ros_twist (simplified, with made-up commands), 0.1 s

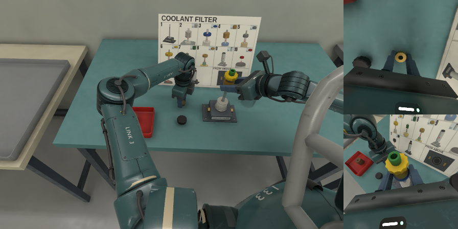R 525 40 1021, 57 60 -56, 72 -69 1, 43. L 570 199 862, 0 0 -100, 94 -35 0, 29. Base. Camera 34 207 1483, 60 4 -80, 6 -100 0

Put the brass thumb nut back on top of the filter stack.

right_twist: {linear: {x: -0.002, y: -0.006, z: -0.073}, angular: {x: 0.00, y: 0.00, z: 0.00}}
right_gripper: {position: 0.034}
left_twist: {linear: {x: 0.000, y: 0.000, z: -0.004}, angular: {x: 0.00, y: 0.00, z: 0.00}}
left_gripper: {position: 0.019}
cmd_vel: {linear: {x: 0.000, y: 0.000}, angular: {z: 0.00}}
